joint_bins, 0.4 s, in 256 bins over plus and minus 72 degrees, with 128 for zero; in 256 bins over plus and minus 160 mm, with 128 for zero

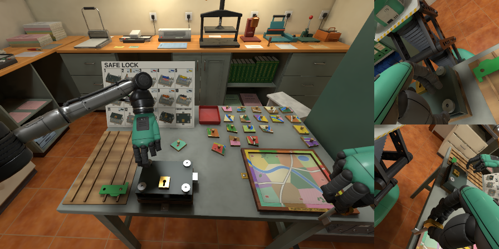R joints -3 63 28 132 111 -98 -50, 296 -262 1002, 0 0 -100, -3 100 0, 2, tips 14 38 124, 23 55 125, 6 56 124, -10 43 56, -22 42 51. L joints 77 40 -72 84 107 -113 -116, 437 179 909, 0 0 -100, 97 25 0, 39, tips 15 -22 124, 24 -76 125, 6 -75 125, -10 -40 65, -21 -39 59. Torso joints 246. Base. Head 6 34. Camera 142 9 1307, 75 9 -65, 11 -99 -1

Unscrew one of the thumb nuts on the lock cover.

128 128 129 128 128 128 128 0 128 128 128 128 128 128 128 127 127 128 128 128 128 128 128 132 127 122 128 129 129 123 112 128 135 129 128 126 129 128 124 129 128 128 130 128 129 129 127 128 128 128 128 128
